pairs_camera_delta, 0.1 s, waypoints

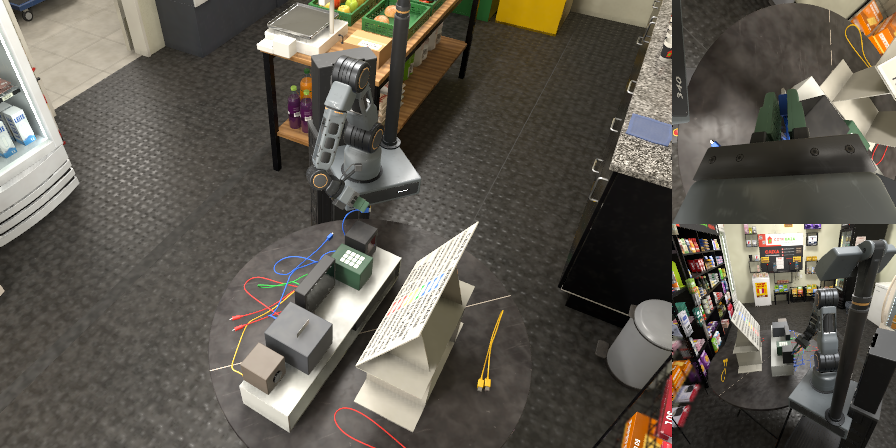R 89 -63 1860, 78 47 41, 34 23 -91, 12. Base. Camera 1535, 1 -70 -72

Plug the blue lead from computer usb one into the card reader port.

position x=-50 y=+14 z=+7 rotation rx=-11.2 ry=+7.4 rz=+5.0 grip=-12 | base forward=+0 left=+0 turn_left=+0.0
